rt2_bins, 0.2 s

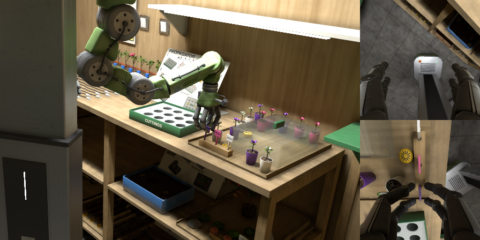R 309 -495 926, 0 0 -100, -80 59 0, 18, tips 18 -17 147, 18 17 147, -18 17 147, -18 -17 147. L 366 131 987, 0 0 -100, 0 -100 0, 126, tips 18 74 147, 18 -74 147, -18 -74 147, -18 74 147. Base. Camera -1182 -587 1473, 94 12 -33, 16 -98 8

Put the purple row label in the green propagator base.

0 128 128 128 129 127 128 218 128 128 128 128 128 128 128 128 128 128 128 128 128 128 128 128 128 128 0 128 128 128 128 128 128 128 128 128 128 128 128 128 128 128
